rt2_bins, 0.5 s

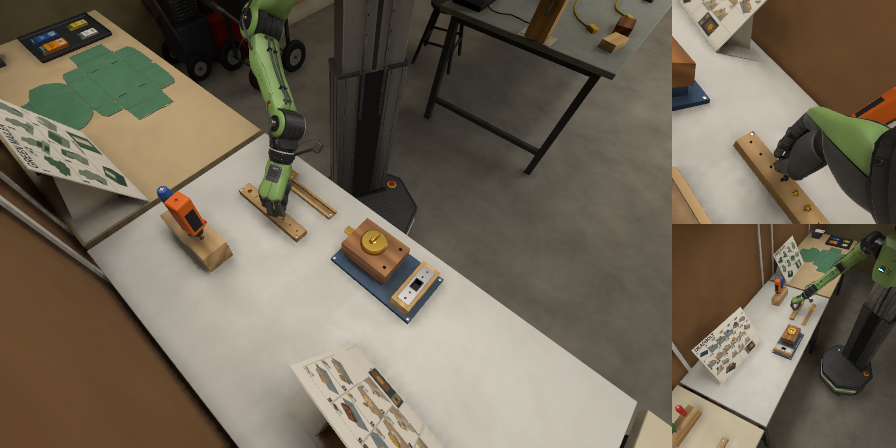R 380 -444 61, 4 -3 -100, 75 -66 5, 1, tips 15 39 124, 24 54 126, 6 55 125, -10 42 62. Base. Camera 923 -481 806, -51 18 -84, 32 95 1

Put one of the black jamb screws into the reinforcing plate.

0 141 134 145 128 128 122 255 128 128 128 128 128 128 128 128 128 128 128 128 128 128 128
